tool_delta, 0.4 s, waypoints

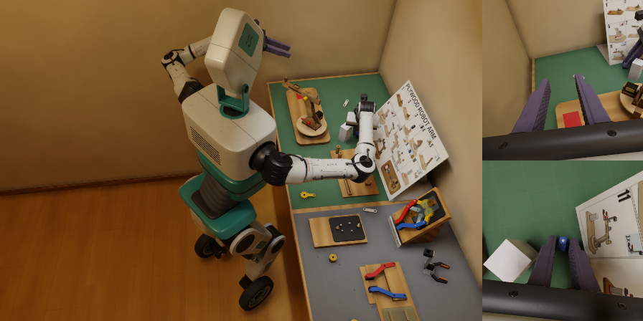R 461 1378 1261, 10 93 36, 96 0 -27, 21. L 152 1124 1542, 91 42 -2, -2 0 -100, 40. Base. Camera 1407, -4 77 63, 100 5 0

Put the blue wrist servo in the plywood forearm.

R499500501500500500479 B500500500
